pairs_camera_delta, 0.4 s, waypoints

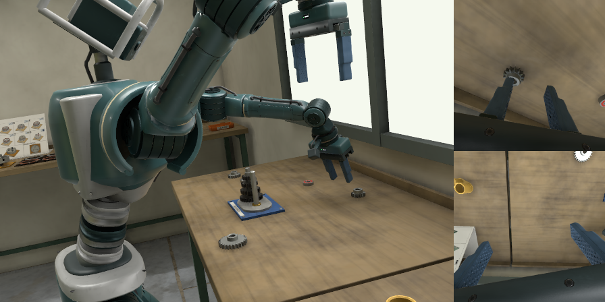R 177 -141 784, 14 97 20, -46 -11 88, 110. L 323 72 1200, 40 83 38, -60 -8 80, 44. Base. Camera 420, -14 -97 -20

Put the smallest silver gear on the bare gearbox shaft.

L: position x=-10 y=-6 z=+39 rotation rx=-0.6 ry=-2.8 rz=-0.2 | base forward=-7 left=-8 turn_left=-2.4
